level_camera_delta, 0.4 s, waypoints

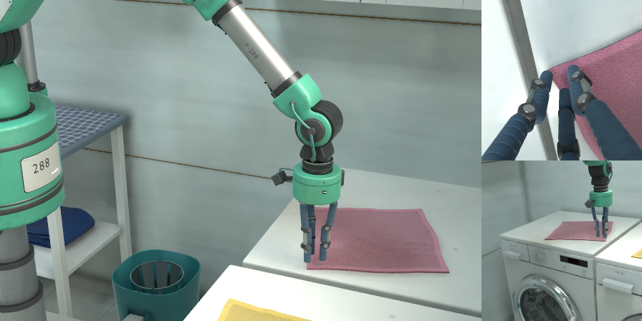R 153 769 1330, 0 100 0, -21 0 98, 24. Camera 1653, 0 38 92, 100 1 0

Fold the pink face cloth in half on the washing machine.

R500516500
